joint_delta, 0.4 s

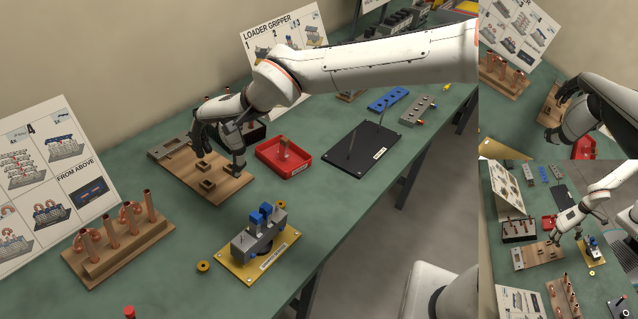R joints 2 2 110 -26 36 15, 648 -30 173, 2 -2 -100, 97 -25 3, 82, tips 21 15 177, 33 118 179, 8 118 178, -14 57 93, -30 55 84. Torso joints 430. Base. Camera 314 508 724, 35 -67 -66, -88 -47 1

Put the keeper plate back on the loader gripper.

R548638326558529398486t500508500i500492500m500492500r500500500l500500500 B500500500
